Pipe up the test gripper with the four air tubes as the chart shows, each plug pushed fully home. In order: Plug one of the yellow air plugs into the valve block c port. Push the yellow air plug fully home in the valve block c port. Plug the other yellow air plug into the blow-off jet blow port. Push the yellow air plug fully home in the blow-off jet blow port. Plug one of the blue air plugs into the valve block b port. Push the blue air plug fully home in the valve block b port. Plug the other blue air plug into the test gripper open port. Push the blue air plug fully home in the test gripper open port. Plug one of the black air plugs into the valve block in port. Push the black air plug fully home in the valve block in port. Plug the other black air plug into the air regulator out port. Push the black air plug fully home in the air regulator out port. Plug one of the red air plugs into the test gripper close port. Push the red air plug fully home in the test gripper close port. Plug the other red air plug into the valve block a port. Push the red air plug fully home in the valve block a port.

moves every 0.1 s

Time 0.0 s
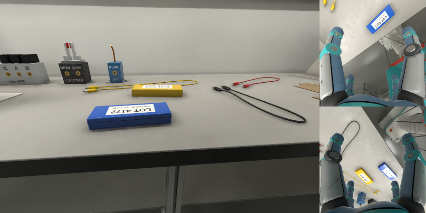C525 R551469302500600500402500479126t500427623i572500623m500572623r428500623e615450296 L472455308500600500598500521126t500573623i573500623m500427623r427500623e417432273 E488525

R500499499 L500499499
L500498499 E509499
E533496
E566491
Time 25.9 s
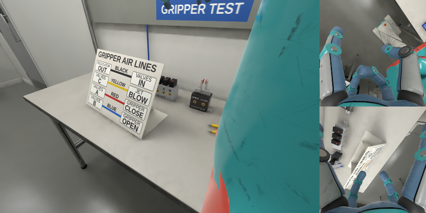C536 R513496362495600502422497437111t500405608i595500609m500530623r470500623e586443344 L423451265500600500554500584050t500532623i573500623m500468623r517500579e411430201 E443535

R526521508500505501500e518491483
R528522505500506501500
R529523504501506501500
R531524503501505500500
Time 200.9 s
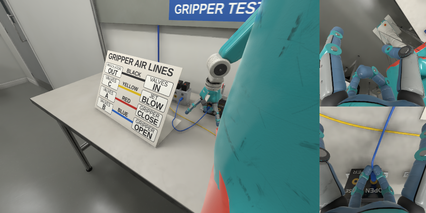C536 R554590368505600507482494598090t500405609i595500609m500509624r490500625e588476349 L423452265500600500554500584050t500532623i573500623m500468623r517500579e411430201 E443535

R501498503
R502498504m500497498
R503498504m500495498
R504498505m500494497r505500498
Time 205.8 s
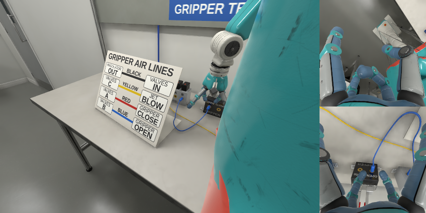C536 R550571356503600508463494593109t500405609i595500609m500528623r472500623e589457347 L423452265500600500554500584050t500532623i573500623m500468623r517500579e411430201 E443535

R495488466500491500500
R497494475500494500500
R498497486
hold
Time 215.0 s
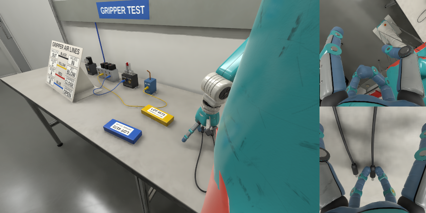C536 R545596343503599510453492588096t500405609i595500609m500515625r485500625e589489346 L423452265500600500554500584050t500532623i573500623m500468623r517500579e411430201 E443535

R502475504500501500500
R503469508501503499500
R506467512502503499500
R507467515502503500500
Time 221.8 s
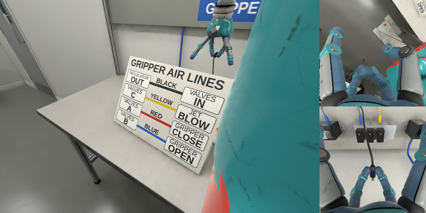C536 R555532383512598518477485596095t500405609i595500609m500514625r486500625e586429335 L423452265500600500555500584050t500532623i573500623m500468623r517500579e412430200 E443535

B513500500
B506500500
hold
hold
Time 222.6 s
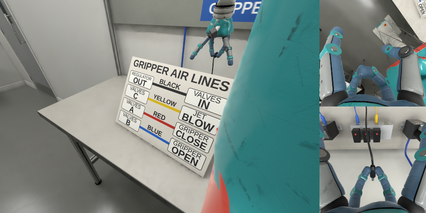C536 R555532383512598518477485596095t500405609i595500609m500514625r486500625e585429336 L423452265500600500555500584050t500532623i573500623m500468623r517500579e411430201 E443535

hold
R498505500499500501500
R493513502497500502500
R489519503495499503500
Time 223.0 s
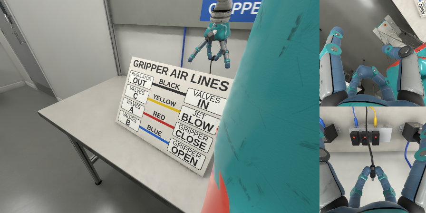C536 R553537384510598515477487596095t500405609i595500609m500514625r486500625e585432338 L423452265500600500554500584050t500532623i573500623m500468623r517500579e411430201 E443535

R487522502494499503500
R487524501494500504500
R486526500495500504500 L501499499
R486526499495499504500
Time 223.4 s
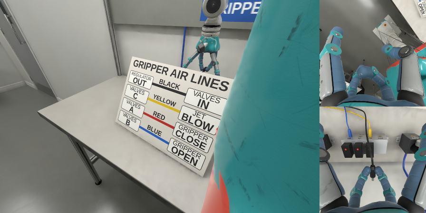C536 R546548384504600506477495597095t500405609i595500609m500514625r486500625e586446344 L423452265500600500555500584050t500532623i573500623m500468623r517500579e411430201 E443535

R487525498495499503500
R487525496496500502500
R486525495497500501500
R486525494498500501500
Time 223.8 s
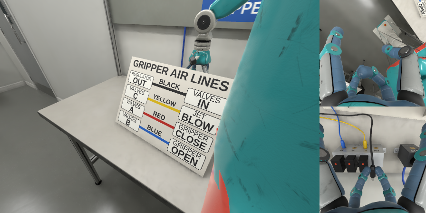C536 R540560382501600500476500597095t500405609i595500609m500514625r486500625e586459349 L423452265500600500554500584050t500532623i573500623m500468623r517500579e411430201 E443535

R486525494498501501500
R488525492498501500500
R490525490498500500500
R492525488499500500500
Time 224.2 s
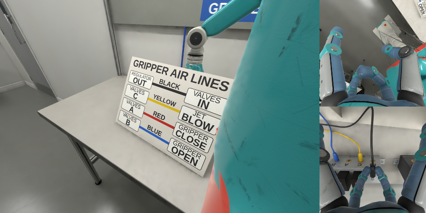C536 R535572378501600497477503597095t500405609i595500609m500514625r486500625e584472351 L423452265500600500554500584050t500532623i573500623m500468623r517500579e411430201 E443535

R493525488
R495526491500500499500
R498526494
R500521496
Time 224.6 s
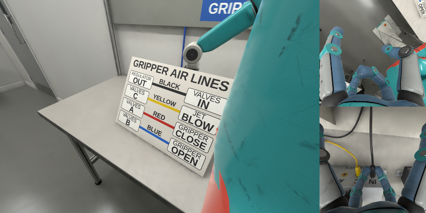C536 R533584375502600497477504597095t500405609i595500609m500514625r486500625e582482351 L423452265500600500554500584050t500532623i573500623m500468623r517500579e411430201 E443535

R501515497
R501507499
hold
hold
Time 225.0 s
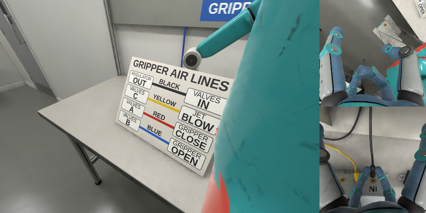C536 R533587375502600497477503597095t500405609i595500609m500514625r486500625e581486351 L423452265500600500554500584050t500532623i573500623m500468623r517500579e411430201 E443535

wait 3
R500498500
hold
R500498500
hold
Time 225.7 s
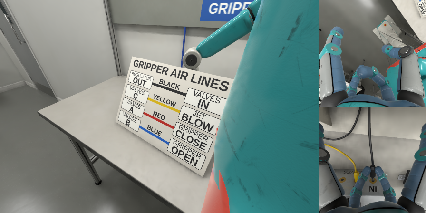C536 R533587375502600497477503597095t500405609i595500609m500514625r486500625e581486351 L423452265500600500554500584050t500532623i573500623m500468623r517500579e411430201 E443535

hold
R501499501501500500500
R502500502
R502501502501500499500
R502501502501499499500
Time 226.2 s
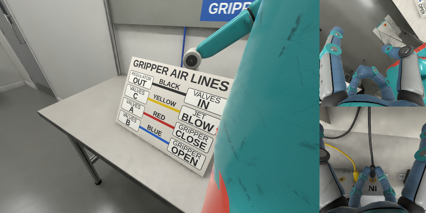C536 R534587376503600498477502597095t500405609i595500609m500514625r486500625e581486351 L423452265500600500554500584050t500532623i573500623m500468623r517500579e411430201 E443535

R502500502
R502500502501500500500
hold
hold
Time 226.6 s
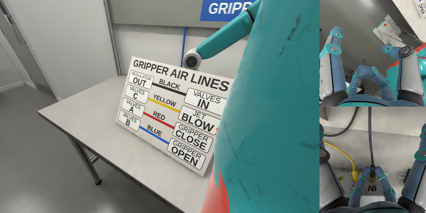C536 R534588377503600499476501597095t500405609i595500609m500514625r486500625e581487351 L423452265500600500554500584050t500532623i573500623m500468623r517500579e411430201 E443535

R501498500
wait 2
R502499501
R502500502
R502501502
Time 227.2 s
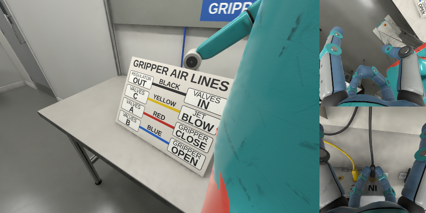C536 R535589377503600499477501597095t500405609i595500609m500514625r486500625e581487351 L423452265500600500554500584050t500532623i573500623m500468623r517500579e411430201 E443535

hold
R502499502
R502498503
R502498503
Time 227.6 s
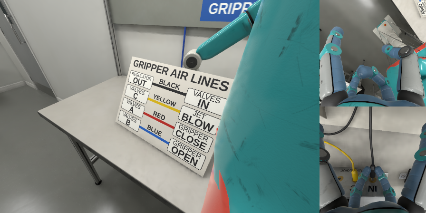C536 R535589378503600499477502597095t500405609i595500609m500514625r486500625e581488351 L423452265500600500554500584050t500532623i573500623m500468623r517500579e411430201 E443535

R503498503
R503498503
R503498504501500499500
hold
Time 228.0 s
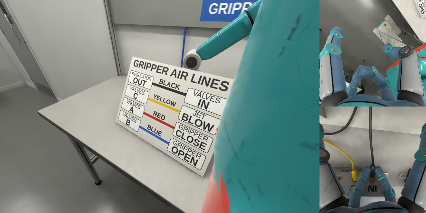C536 R535589378503600499476502597095t500405609i595500609m500514625r486500625e581488351 L423452265500600500554500584050t500532623i573500623m500468623r517500579e411430201 E443535

hold
R501498501
R500498499500500500500
R501496499497499502500
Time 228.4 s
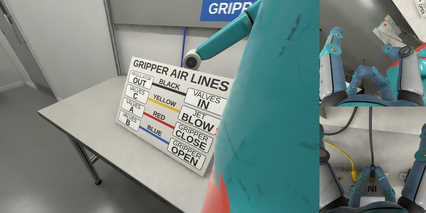C536 R535589377503600498476502597095t500405609i595500609m500514625r486500625e581488351 L423452265500600500554500584050t500532623i573500623m500468623r517500579e411430201 E443535

R501495499494499504500
hold
R500497499
hold
hold
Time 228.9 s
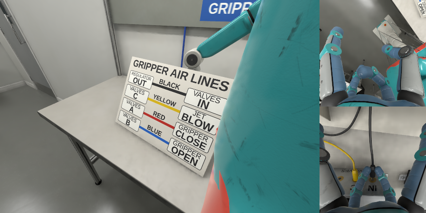C536 R535588377500600494476506597095t500405609i595500609m500514625r486500625e581487351 L423452265500600500554500584050t500532623i573500623m500468623r517500579e411430201 E443535

hold
hold
hold
R501499499
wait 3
R500499500
hold
R500499500
hold
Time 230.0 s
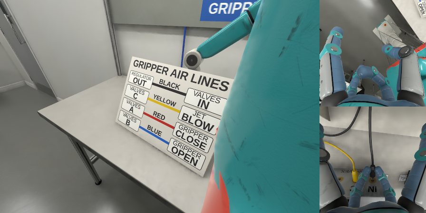C536 R535588377500600494475506597095t500405609i595500609m500514625r486500625e581487351 L423452265500600500554500584050t500532623i573500623m500468623r517500579e411430201 E443535

hold
R501498500
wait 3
R501498501
R502498501
R502498501
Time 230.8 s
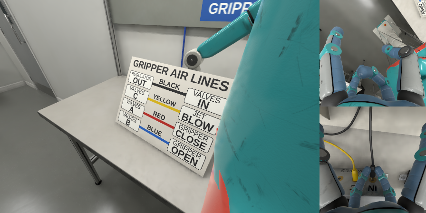C536 R535588377500600494475506597095t500405609i595500609m500514625r486500625e581487351 L423452265500600500554500584050t500532623i573500623m500468623r517500579e411430201 E443535

R502498501
R501498501
R501498501
hold
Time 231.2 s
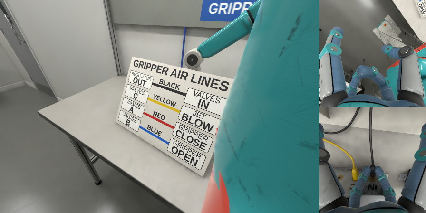C536 R535588378500600494476506597095t500405609i595500609m500514625r486500625e581487351 L423452265500600500554500584050t500532623i573500623m500468623r517500579e411430201 E443535

hold
R502499501
R502499502502501499500
R502500503503501498500
hold
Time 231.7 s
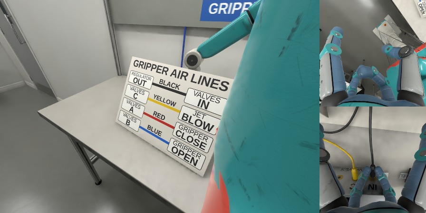C536 R535589379501600496476504597095t500405609i595500609m500514625r486500625e581488351 L423452265500600500554500584050t500532623i573500623m500468623r517500579e411430201 E443535

R502499503502500499500
R503499503502500499500
R503498503
hold
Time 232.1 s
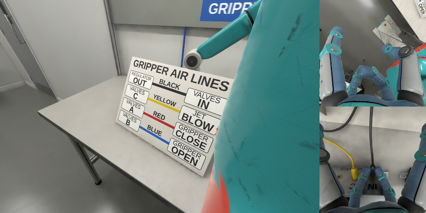C536 R536589379502600497476503597095t500405609i595500609m500514625r486500625e581488351 L423452265500600500554500584050t500532623i573500623m500468623r517500579e411430201 E443535

hold
hold
R502498503
R503499503
hold
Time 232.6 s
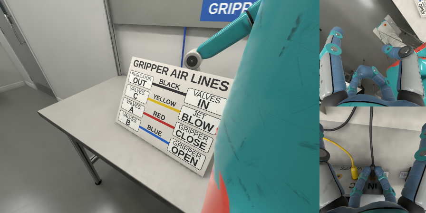C536 R536589379502600497476503597095t500405609i595500609m500514625r486500625e581488351 L423452265500600500554500584050t500532623i573500623m500468623r517500579e411430201 E443535

hold
R501498501
R500498500
hold
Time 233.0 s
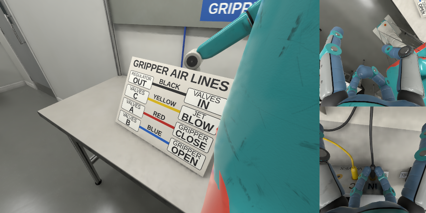C536 R536589379502600498476503597095t500405609i595500609m500514625r486500625e581488351 L423452265500600500554500584050t500532623i573500623m500468623r517500579e411430201 E443535

hold
hold
Rm500506500r494500500
hold
Rm500506500r494500500
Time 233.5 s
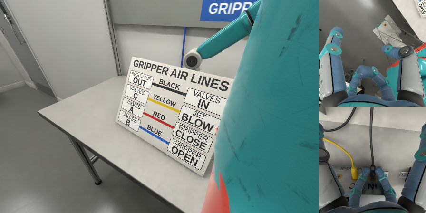C536 R536589379502600498476503597098t500405609i595500609m500517624r483500624e581488351 L423452265500600500554500584050t500532623i573500623m500468623r517500579e411430201 E443535

Rm500506499r494500499
Rm500504500r493500500
Rm500501501r492500501
R502499500r490500502
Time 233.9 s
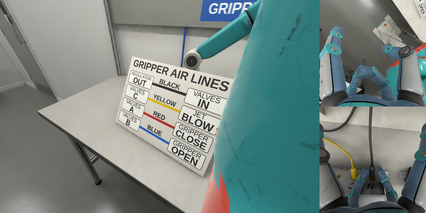C536 R535589379502600498477503597103t500405609i595500609m500522624r480500624e581488351 L423452265500600500554500584050t500532623i573500623m500468623r517500579e411430201 E443535

Rr491500503
Rr495500503
Rr499500502
Rr503500501
Rr506500499
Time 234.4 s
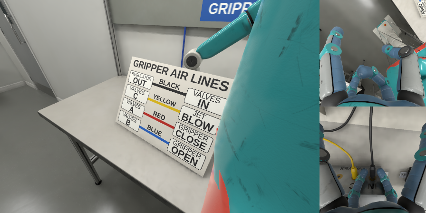C536 R536589379503600498477503597102t500405609i595500609m500521625r477500627e581488351 L423452265500600500554500584050t500532623i573500623m500468623r517500579e411430201 E443535

Rr508500498
R500500498502500500500r507500497
R498500495503500499500r503500498
R497500494503499498500r499500499
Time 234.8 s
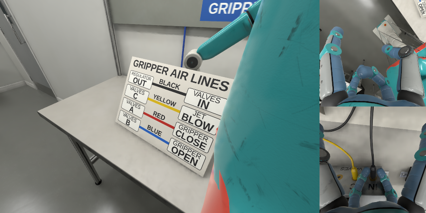C536 R535589378504600500477500597102t500405609i595500609m500521625r484500624e581488351 L423452265500600500554500584050t500532623i573500623m500468623r517500579e411430201 E443535

R497500494503499498500r495500500
R498500494503500498500r492500501
R498500495503500498500m500500499r495500500
R499499497502500499500m500501499
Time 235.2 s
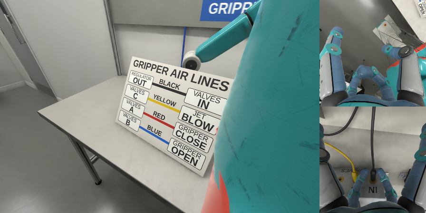C536 R534590376507600505476497597102t500405609i595500609m500521625r478500625e580488351 L423452265500600500554500584050t500532623i573500623m500468623r517500579e411430201 E443535

Rm500502498
hold
Rr499500499
Rm500493500r508500500
Rm500494501r506500501
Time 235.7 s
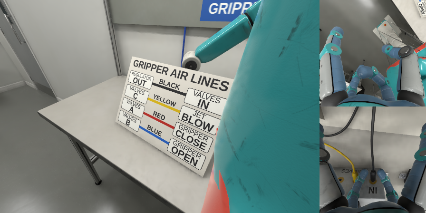C536 R534590376507600506476496597103t500405609i595500609m500522623r478500624e580488351 L423452265500600500554500584050t500532623i573500623m500468623r517500579e411430201 E443535

Rm500494501r506500501
Rm500494500r506500500
Rm500494500r507500500
Rm500494500r507500499
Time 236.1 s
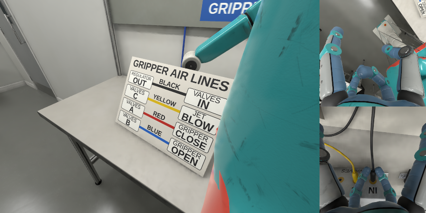C536 R534590376507600506476496597096t500405609i595500609m500515624r486500625e580488351 L423452265500600500554500584050t500532623i573500623m500468623r517500579e411430201 E443535

Rm500493499r508500498
Rm500494499
Rr504500499
hold
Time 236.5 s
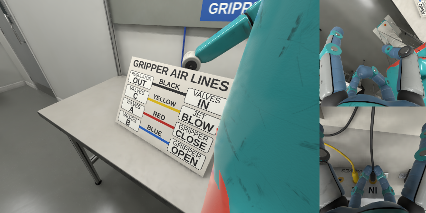C536 R534590376507600506476496597092t500405609i595500609m500511625r490500624e580488351 L423452265500600500554500584050t500532623i573500623m500468623r517500579e411430201 E443535

hold
R501499500m500496498
R502499502
R503499503m500494497
R503499504m500491496r503500498
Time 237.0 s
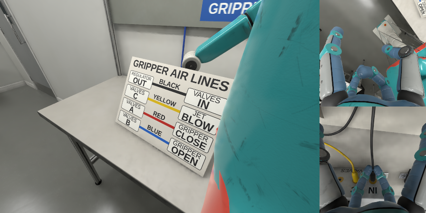C536 R535590377507600505476496597091t500405609i595500609m500510624r491500624e580488351 L423452265500600500554500584050t500532623i573500623m500468623r517500579e411430201 E443535

R504499505m500489494r505500497
R504498506m500488494r507500497
R505498507m500488493r508500496
R506498507r509500496
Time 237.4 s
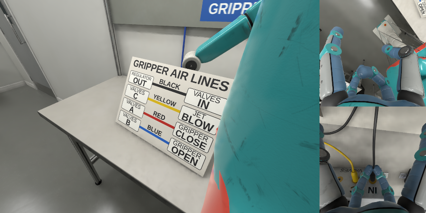C535 R535590378506600505476497597089t500405609i595500609m500508624r492500623e580489351 L423452265500600500554500584050t500532623i573500623m500468623r517500579e411430201 E443535

R506498508
R507498509
R507498510
R508498511
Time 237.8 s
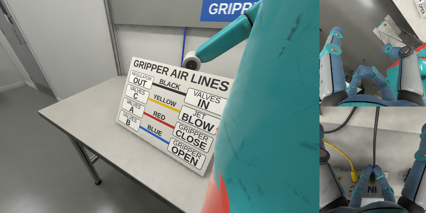C535 R535590378506600505476497597089t500405609i595500609m500508623r493500623e581489351 L423452265500600500554500584050t500532623i573500623m500468623r517500579e411430202 E443535

hold
hold
hold
hold
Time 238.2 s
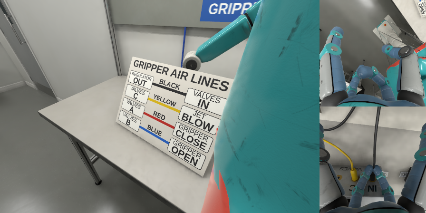C535 R536590379506600505476497597089t500405609i595500609m500508623r493500623e581489351 L423452265500600500554500584050t500532623i573500623m500468623r517500579e411430202 E443535

hold
hold
hold
hold
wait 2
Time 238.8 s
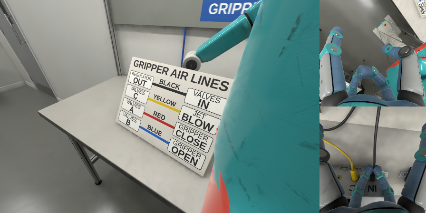C535 R536590379506600505476497597089t500405609i595500609m500508623r493500623e581489351 L423452265500600500554500584050t500532623i573500623m500468623r517500579e411430202 E443535

hold
R507499508
R507499509
R507499510
Rm500498500r501500500
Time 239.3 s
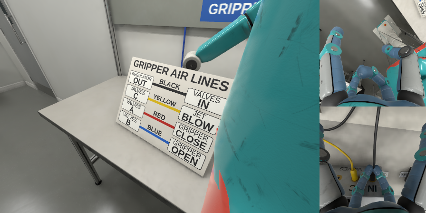C535 R536590379506600504476497597089t500405609i595500609m500508623r493500623e581489352 L423452265500600500554500584050t500532623i573500623m500468623r517500579e411430202 E443535

hold
Rm500496499
Rm500495498r502500499
Rm500493497r502500498
R507499509m500492497r503500498
R506499508
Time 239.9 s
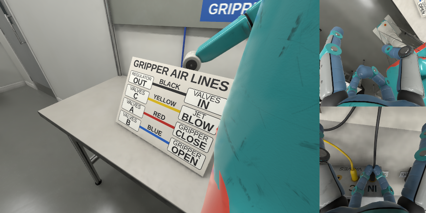C535 R536590379506600505476497597089t500405609i595500609m500508624r493500623e581489352 L423452265500600500554500584050t500532623i573500623m500468623r517500579e411430202 E443535

R504499506 L502498502
R503499503
R501499500
R500499498m500498499r501500500
